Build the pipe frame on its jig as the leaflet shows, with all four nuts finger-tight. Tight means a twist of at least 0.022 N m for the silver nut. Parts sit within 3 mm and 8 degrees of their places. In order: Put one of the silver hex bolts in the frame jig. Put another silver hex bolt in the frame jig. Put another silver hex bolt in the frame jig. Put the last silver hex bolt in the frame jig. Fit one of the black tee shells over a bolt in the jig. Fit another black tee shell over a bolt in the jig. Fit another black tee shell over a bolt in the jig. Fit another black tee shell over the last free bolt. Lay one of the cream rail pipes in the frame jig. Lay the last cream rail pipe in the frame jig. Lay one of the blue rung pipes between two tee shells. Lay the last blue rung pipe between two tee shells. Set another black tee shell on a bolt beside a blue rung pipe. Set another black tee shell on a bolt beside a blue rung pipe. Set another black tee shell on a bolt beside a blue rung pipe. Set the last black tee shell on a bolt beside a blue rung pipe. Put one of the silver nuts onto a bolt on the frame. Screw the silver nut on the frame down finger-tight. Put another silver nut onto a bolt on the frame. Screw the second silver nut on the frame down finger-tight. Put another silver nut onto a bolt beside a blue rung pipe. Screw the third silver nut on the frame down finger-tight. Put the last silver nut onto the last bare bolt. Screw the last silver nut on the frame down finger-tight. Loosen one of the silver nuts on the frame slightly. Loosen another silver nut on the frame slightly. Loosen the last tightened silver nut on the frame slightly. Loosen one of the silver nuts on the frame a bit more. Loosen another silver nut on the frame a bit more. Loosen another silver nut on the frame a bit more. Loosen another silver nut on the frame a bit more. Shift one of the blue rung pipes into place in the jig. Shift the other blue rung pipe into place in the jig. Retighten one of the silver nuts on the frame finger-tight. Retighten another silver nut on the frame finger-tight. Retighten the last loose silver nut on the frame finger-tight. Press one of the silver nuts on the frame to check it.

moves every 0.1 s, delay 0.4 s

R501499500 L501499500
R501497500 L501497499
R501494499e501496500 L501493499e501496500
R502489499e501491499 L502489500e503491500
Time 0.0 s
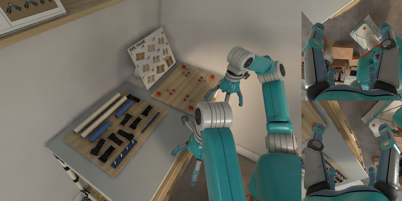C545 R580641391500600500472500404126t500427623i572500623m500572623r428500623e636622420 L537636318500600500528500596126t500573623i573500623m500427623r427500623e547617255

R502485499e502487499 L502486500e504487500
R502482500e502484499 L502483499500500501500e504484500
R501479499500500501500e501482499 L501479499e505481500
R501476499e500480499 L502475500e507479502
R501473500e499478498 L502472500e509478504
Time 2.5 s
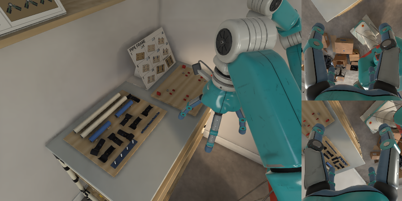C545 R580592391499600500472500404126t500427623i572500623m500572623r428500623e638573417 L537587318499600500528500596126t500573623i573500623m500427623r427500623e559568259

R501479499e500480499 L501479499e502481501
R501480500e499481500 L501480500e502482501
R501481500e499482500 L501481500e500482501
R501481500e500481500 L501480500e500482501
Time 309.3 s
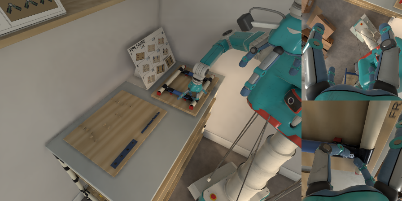C545 R562694453494600504532506405015t500486611i596500608m500515611r404500609e614622502 L562559322500600500453500588126t500573623i573500623m500427623r427500623e620539294

R500500500500504500500t500504501m500495500
R500500500499507500500t500501499i500500501m500495497
R500500500498521501500t500501498i498500502m500494495r501500501e510515494
R500500501498534501500t500503498i496500504m500492495r502500501
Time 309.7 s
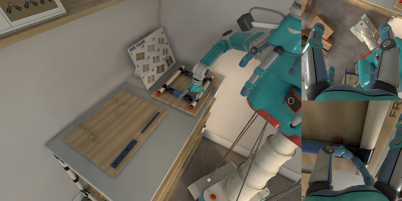C545 R562695453494600504530506405006t500491610i596500608m500510611r404500609e614622502 L562559322500600500453500588126t500573623i573500623m500427623r427500623e620539294

R501500501498540501500i497500502m500493496r502500502
R501500500498542502500e516527486
R500500500498542502500i500500499r503500502
R501500501498542501500i498500501r501500501
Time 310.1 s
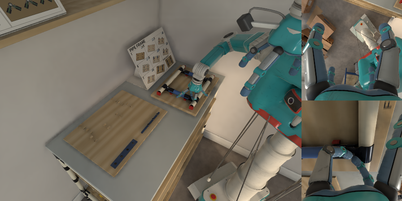C545 R562695453494600503500503400003t500492610i594500611m500508611r405500610e618628500 L562559322500600500453500588126t500573623i573500623m500427623r427500623e620539294

R501500501498542501500r501500501
R501500501498541501500t500501500i499500501m500494496r502500501e513526479
R501500501498541502500t500502499m500493495r501500501
R501499501498539502500t500502499i499500501m500492494r501500501
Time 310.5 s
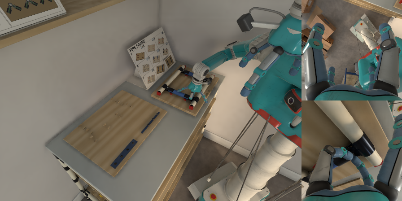C545 R562695453494600504441499419000t500495609i592500611m500507611r408500612e624639494 L562559322500600500453500588126t500573623i573500623m500427623r427500623e620539295

R502499501498524501500t500502499i498500502m500491494r502500502
R502499500499508500500t500503499m500490493r501500501
Rt500503498i497500503m500489492
Rt500504498i496500503
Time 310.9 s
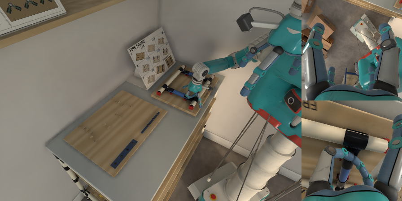C545 R562695453494600504405495468000t500496608i591500612m500507611r408500612e629649485 L562559322500600500453500588126t500573623i573500623m500427623r427500623e620539294

Rm500488491
R502498501t500500499i500500499m500493494r499500499
R502497501501496499500t500494501i506500495m500501498r496500497
R502496501502478499500t500489503i510500493m500507500r495500495
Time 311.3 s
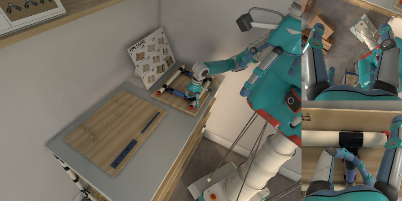C545 R562695453494600503403495475000t500497608i589500615m500507611r409500613e630650483 L562559322500600500453500588126t500573623i573500623m500427623r427500623e620539294

R501495501502457499500m500508500r494500494
R501496500503448498500i505500496r497500497
R500497500503446498500m500503501r497500497
R500498500503446498500e484470520
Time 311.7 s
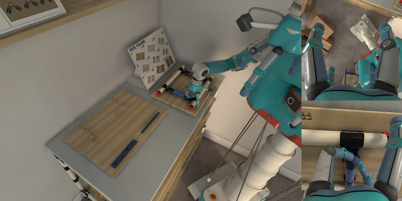C545 R562694453494600504408496462003t500492609i591500612m500508610r408500612e629648486 L562559322500600500453500588126t500573623i573500623m500427623r427500623e620539294

R500499500503447498500
R500500500503447498500
R500501501503450498500
R500500500501469498500
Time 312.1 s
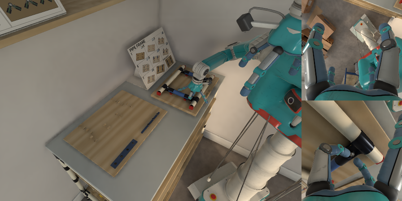C545 R562694453494600504465502407015t500486611i596500609m500514611r408500612e622634497 L562559322500600500453500588126t500573623i573500623m500427623r427500623e620539294

R501499500500490499500
R501499500
Rt500499500
R500499500500500500500t500504500m500496500r495500496
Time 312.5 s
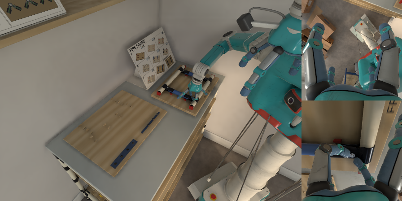C545 R562694453494600504530505405015t500486611i596500609m500514611r408500612e614622502 L562559322500600500453500588126t500573623i573500623m500427623r427500623e620539294

R501500500t500505500m500495500
R501501500m500495500
R501501500500502501500t500504501m500495500
R500500500500504501500t500504501m500495500
R500500501500505500500t500504501m500497500e504506498
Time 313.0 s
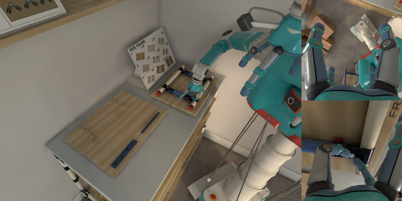C545 R562694453495600504532505405011t500488611i596500609m500513611r407500611e614622502 L562559322500600500453500588126t500573623i573500623m500427623r427500623e620539294

R500501501499507500500t500504496i498500501m500490492r501500500
R500501501499522501500t500509490i495500504m500481482r503500503
R501501500498537501500t500514486i495500504m500475474r505500505
R500500501497544501500i495500504m500476476r506500505
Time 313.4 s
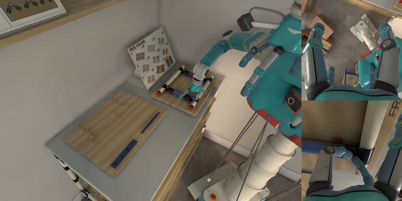C545 R562694453494600504528506404003t500493611i596500609m500510613r404500609e615623501 L562559322500600500453500588126t500573623i573500623m500427623r427500623e620539294

R501500501497545502500i495500504r506500504e518529484
R501500501498545502500i494500504r505500503
R501500500498546501500i494500504m500475475r503500502
R502500500498546501500i494500504r506500503
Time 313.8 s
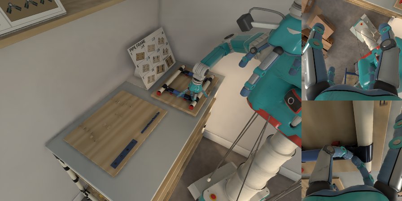C545 R562695453494600503489503401003t500493610i592500612m500509612r408500613e620631498 L562559322500600500453500588126t500573623i573500623m500427623r427500623e620539294

R502500499497545502500i494500503r506500503
R502500499497545502500i494500503r505500503e513528474
R502500499497543501500i494500503m500476476r505500503
R501500500499527500500
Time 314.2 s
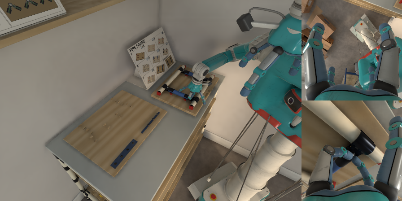C545 R562695454494600504429498430002t500493610i585500616m500509612r414500617e627643490 L562559322500600500453500588126t500573623i573500623m500427623r427500623e620539295

R501500501500510500500i496500502r503500501
R501500501500503500500
hold
Rt500511491m500480483r501500500
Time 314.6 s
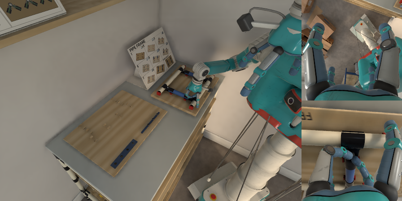C545 R562695453494600503401494484002t500493610i579500620m500509612r421500621e631652481 L562559322500600500453500588126t500573623i573500623m500427623r427500623e620539295

R501499502t500504497i501500500m500492495r500500501
R501498502501496500500t500499500m500501500r499500500
R501497502502476499500t500498500m500502500
R500495502503454498500t500496500m500504500r501500500
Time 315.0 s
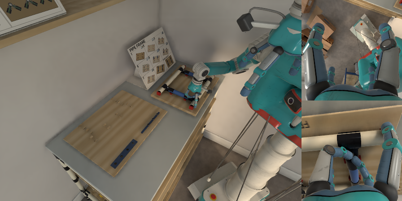C545 R562695453494600503401494488002t500493610i576500621m500509612r424500621e631652481 L562559322500600500453500588126t500573623i573500623m500427623r427500623e620539295

R500496501503444498500t500495500m500505500
R501498500503443498500t500495501i509500495r491500495e486467525
R501498500503442498500i512500493r487500493
R500498500503442497500i515500490r484500490
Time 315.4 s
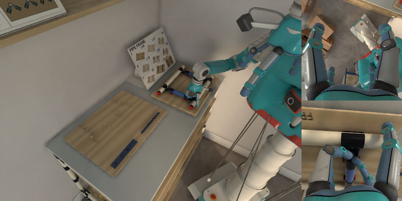C545 R562694454494600504412497453006t500491610i577500621m500510612r423500622e628646488 L562559322500600500453500588126t500573623i573500623m500427623r427500623e620539295

R500500500503443497500i511500492m500500499r490500493e479468517
R500501500503447498500i508500494
R501500500502467499500i505500496r496500496
R501499500501489500500
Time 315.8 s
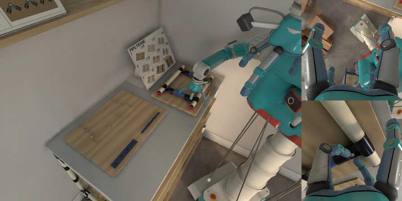C545 R562694453494600504481503402014t500486611i588500615m500514612r412500615e620631498 L562559322500600500453500588126t500573623i573500623m500427623r427500623e620539294

Rr497500497
Ri501500499
R500498500499503500500t500499501r497500497
R500498500499517501500m500501501r497500497
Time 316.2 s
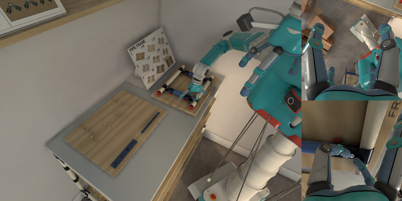C545 R563694453494600504532506405014t500486611i595500609m500514611r407500611e615622502 L562559322500600500453500588126t500573623i573500623m500427623r427500623e620539294

R500499501498533501500
R500499500497540502500e516526488
R500499500498539502500
R500498500499524501500
